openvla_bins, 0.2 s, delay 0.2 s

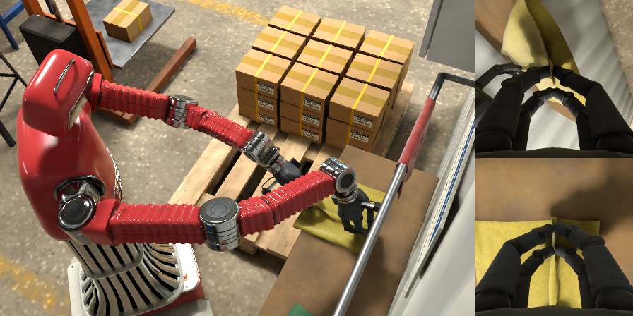R 357 196 1460, 43 65 63, -48 76 -44, 0, tips 18 -7 148, 18 7 148, -18 8 148, -18 -6 147. L 225 121 1533, 71 64 28, -15 -26 96, 0, tips 19 4 147, 18 -8 147, -18 -5 147, -18 4 147. Camera 1352, -8 -58 -81

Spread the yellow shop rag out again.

129 126 130 132 124 123 0 128 107 139 128 152 146 128 152 146 128 104 144 128 128 127 128 128 128 0 128 149 139 128 105 144 128 104 144 128 152 144
